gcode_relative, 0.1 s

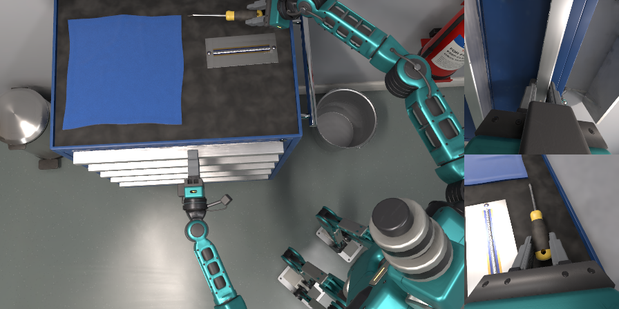R 755 -296 166, 64 28 -71, 57 -79 21, 32. L 618 104 97, 71 -71 0, 0 0 100, 24. Camera 383 209 1284, 13 -15 -98, -74 -67 0

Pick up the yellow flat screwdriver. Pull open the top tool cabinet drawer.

T1 G91 G1 X0.0 Y0.0 Z0.0 A0.0 B0.0 C0.0 S0.0
T2 G91 G1 X0.0 Y0.0 Z0.0 A0.0 B0.0 C0.0 S0.0
